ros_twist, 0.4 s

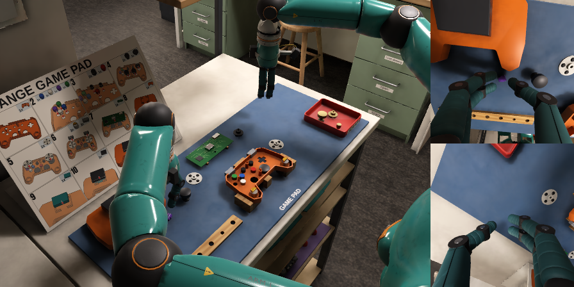R 629 -285 102, 0 0 -100, -61 79 0, 19, tips 0 -19 146, 12 18 147, -12 17 147. L 585 159 45, -1 1 -100, 3 -100 -1, 18, tips 0 19 145, 12 -17 146, -12 -17 146. Base. Camera 147 525 720, 47 -58 -66, -78 -63 0

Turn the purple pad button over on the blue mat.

right_twist: {linear: {x: 0.000, y: 0.000, z: 0.000}, angular: {x: 0.00, y: 0.00, z: 0.00}}
right_gripper: {position: 0.020}
right_thumb: {thumb_x: 0.000, thumb_y: 0.000, thumb_z: 0.000}
right_index: {index_x: 0.000, index_y: 0.000, index_z: 0.000}
right_middle: {middle_x: 0.000, middle_y: 0.000, middle_z: 0.000}
left_twist: {linear: {x: -0.002, y: 0.002, z: -0.035}, angular: {x: 0.00, y: 0.00, z: 0.00}}
left_gripper: {position: 0.019}
left_thumb: {thumb_x: 0.000, thumb_y: 0.000, thumb_z: 0.000}
left_index: {index_x: 0.000, index_y: 0.000, index_z: 0.000}
left_middle: {middle_x: 0.000, middle_y: 0.000, middle_z: 0.000}
cmd_vel: {linear: {x: 0.000, y: 0.000}, angular: {z: 0.000}}
